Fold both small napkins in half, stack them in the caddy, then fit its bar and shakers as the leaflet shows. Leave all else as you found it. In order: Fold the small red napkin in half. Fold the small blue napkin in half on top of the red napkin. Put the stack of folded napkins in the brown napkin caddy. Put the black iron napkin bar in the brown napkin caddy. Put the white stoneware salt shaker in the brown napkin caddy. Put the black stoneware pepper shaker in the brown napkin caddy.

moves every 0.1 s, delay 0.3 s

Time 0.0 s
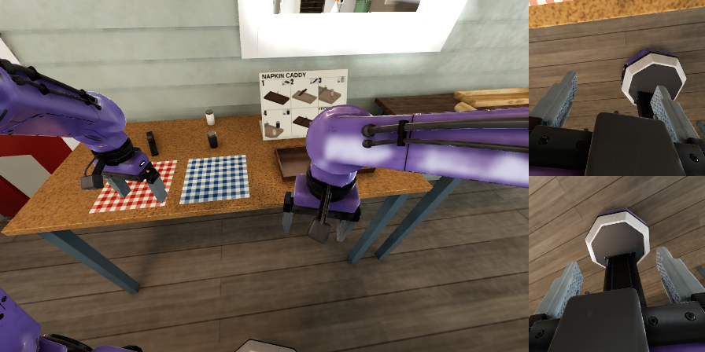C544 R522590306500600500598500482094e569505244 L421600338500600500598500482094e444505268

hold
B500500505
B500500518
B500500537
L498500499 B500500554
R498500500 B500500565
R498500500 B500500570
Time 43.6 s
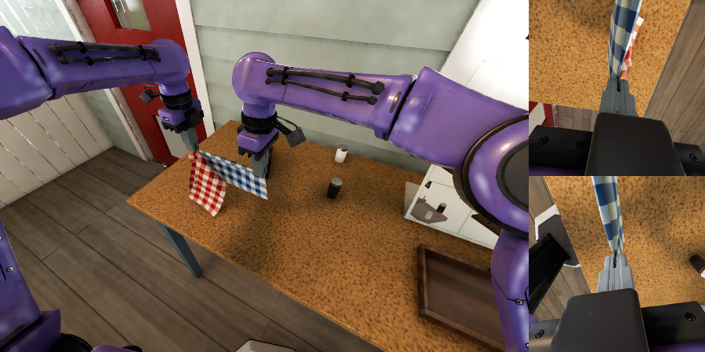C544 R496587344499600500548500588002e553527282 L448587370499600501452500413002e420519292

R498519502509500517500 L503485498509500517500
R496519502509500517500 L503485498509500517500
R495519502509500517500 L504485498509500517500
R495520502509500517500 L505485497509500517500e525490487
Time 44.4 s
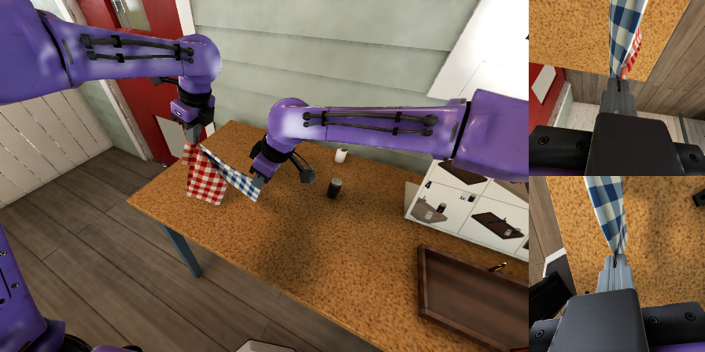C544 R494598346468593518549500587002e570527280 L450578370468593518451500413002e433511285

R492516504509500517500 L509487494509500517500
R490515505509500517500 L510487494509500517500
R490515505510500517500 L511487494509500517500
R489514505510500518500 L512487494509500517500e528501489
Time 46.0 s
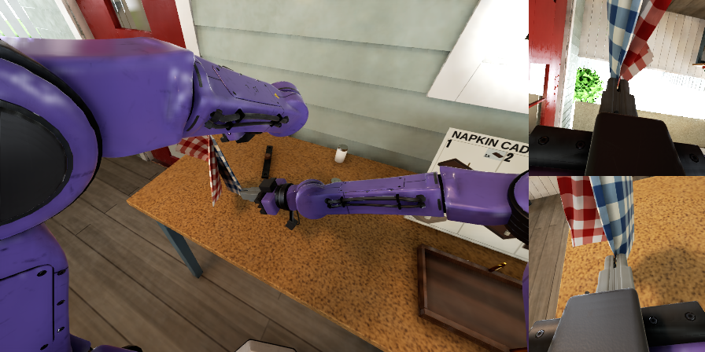C544 R482614352420542544549501587002e587549288 L463564363420541544451500413002e461511274

hold
hold
hold
hold
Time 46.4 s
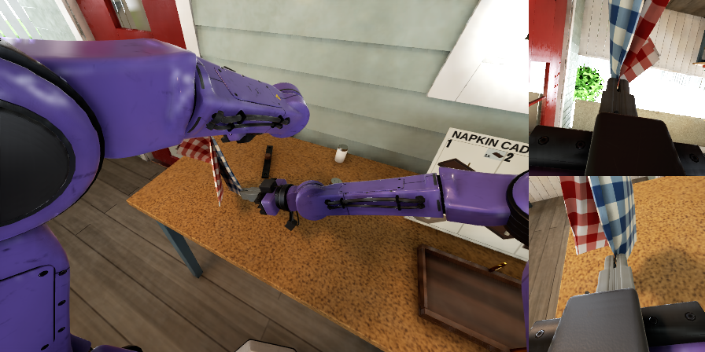C544 R482614352420541544549501587002e588549289 L463564363420541544451500413002e461511275

hold
hold
hold
hold
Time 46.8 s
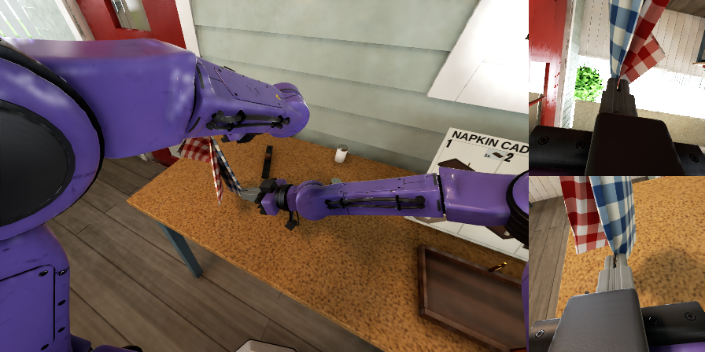C544 R482614352420541544549501587002e588549289 L463564363420541544451500413002e461511275

hold
hold
hold
hold
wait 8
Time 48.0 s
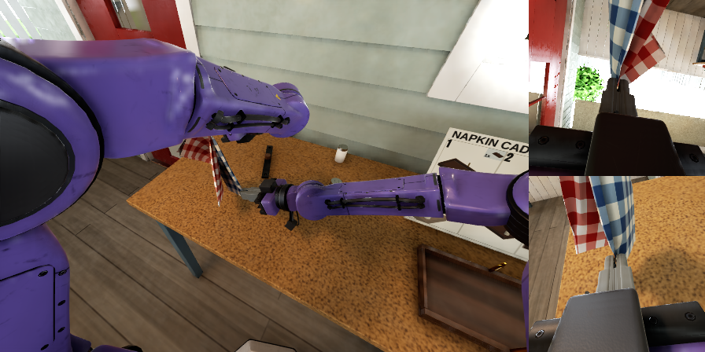C544 R482614352420541544549501587002e588549289 L463564363420541544451500413002e461511275

hold
hold
hold
hold
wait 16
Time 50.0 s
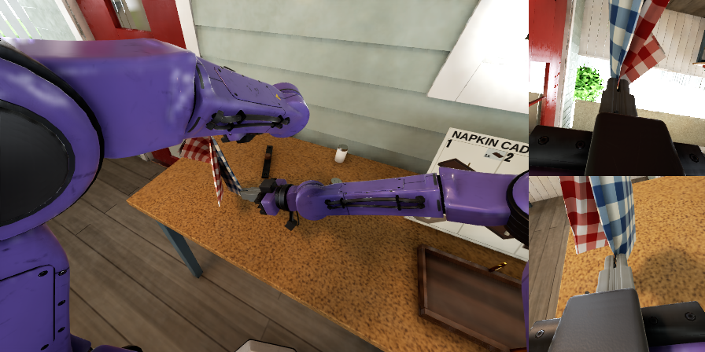C544 R482614352420541544549501587002e588549289 L463564363420541544451500413002e461511275

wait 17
Re503506501
Re507510501
Re509514501
R500500500
Re506512501
hold
Re505511501
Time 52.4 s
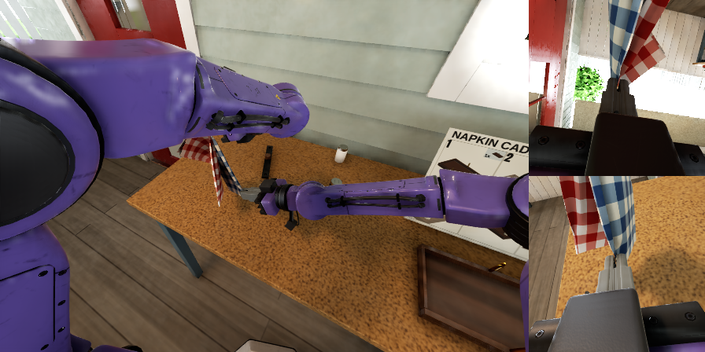C544 R482614352420541544549501587002e589551289 L463564363420541544451500413002e461511275

hold
Re505508500
R499499499500501500500 Le498500503
R498499497500504500500 L500500500500499500500e496501505
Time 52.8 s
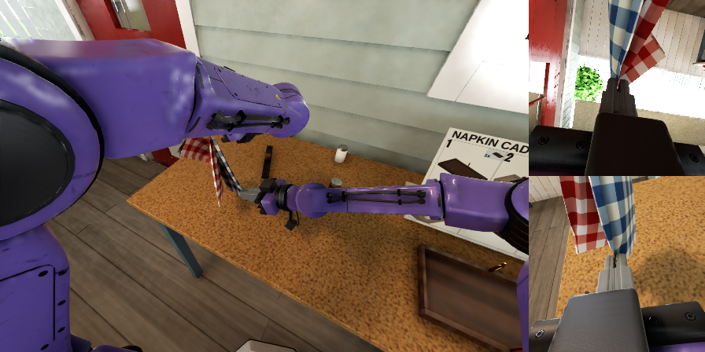C544 R482614352420541544549501587002e591554289 L463564363420541544451500413002e461511275

R497499495500507500500e494490500 L500500500500498500500e495501508
R496500493500511500500e489484500 L500500500500497500500e496502509
R494500491500514500500e483480500 L500500499500497500500e496503509
R493499490500517500500e476475501 L500500500500496500500e497503509
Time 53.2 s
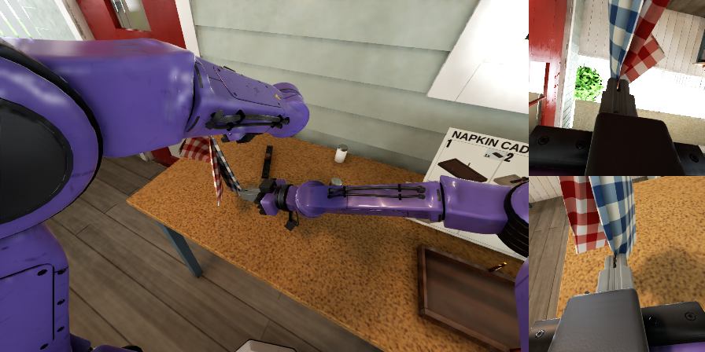C544 R482613352421541545550501587002e592555289 L463564363420541544452500412002e461511275

R492499490500519499500e470473501 L500500500500496500500e498504509
R491499490500521499500e464473502 L500500500500495500500e499504510
R491500490500522499500e458474502 L500500500500495500500e499505510
R490500490500523500500e454477501 L500500500500495500500e500505510
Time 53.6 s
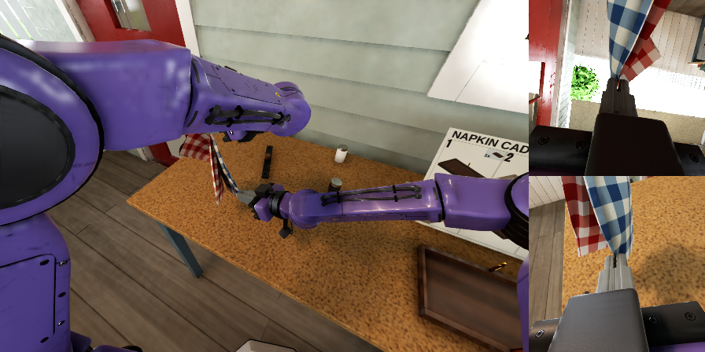C544 R480613349427540555561501580002e587550289 L463564362419541542454500411002e459512278

R490500490500523500500e452480500 L500500500500495500500e500505509
R490500490500522500500 L499500499500495500500e500505508
R490500491500521499500 L499500499500495500500e502504507
R490499492500519499500 L499500500500495500500e503504505
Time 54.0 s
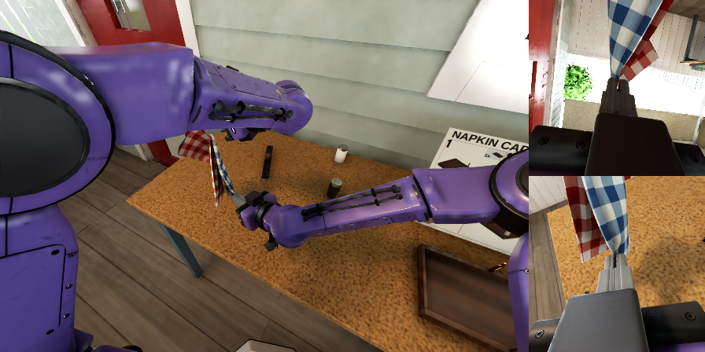C544 R478613346441541570577501564002e576542290 L463564363417541537459500409002e459513281

R490499494501517500500 L500499500500496500500e502503506
R492500495500514500500 L500500500500497501500e500503506
R494500497500510500500 Le497503507
R496499498500507500500 L500500500500498500500
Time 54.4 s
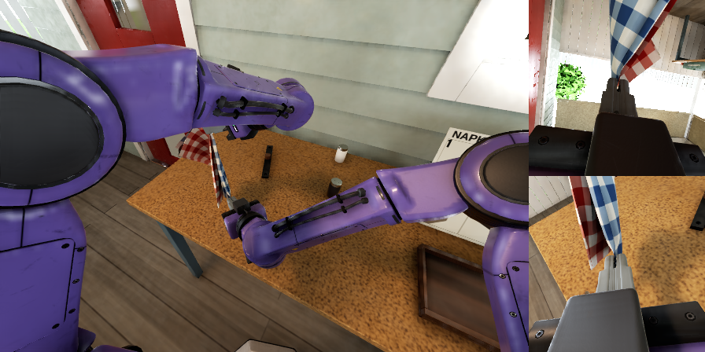C544 R474613344459541581589501545002e561537289 L463564362415541533464500407002e460514283

L500500500500499500500
hold
hold
hold
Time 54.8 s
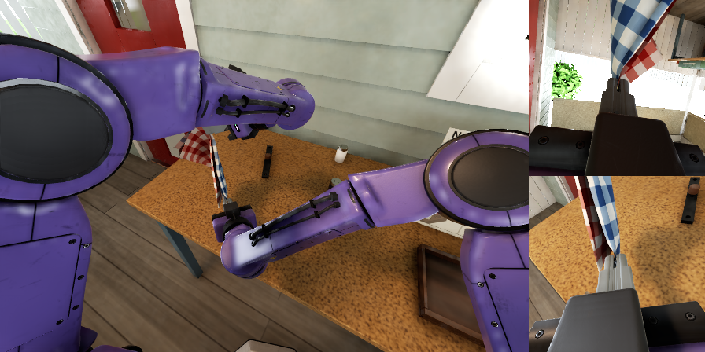C544 R472613342470541586595501533002e553536289 L463564362414541530467500406002e459515285

hold
hold
hold
hold
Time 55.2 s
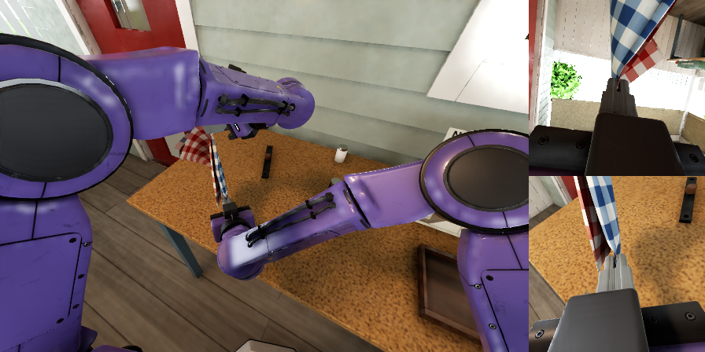C544 R472613342471541587595501531002e552536289 L463564362414541530467500405002e459515285

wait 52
R498500499500500500518
R496500498500500500540
R494499497500500500539
R493499496500500500529
R493499495
R494499496
R496499497
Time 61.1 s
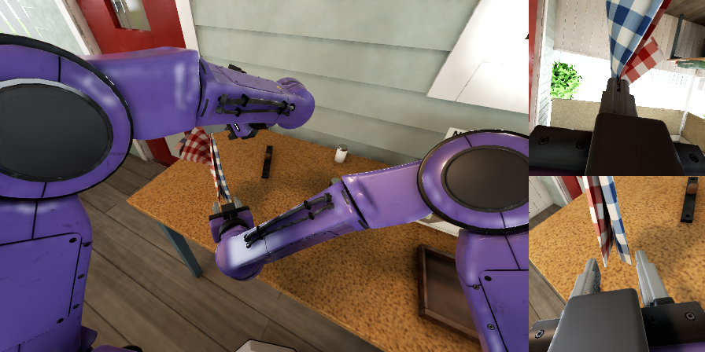C544 R471613342471541587595501531046e551536289 L463564362414541530467500405002e459515285

hold
R499500499
hold
hold
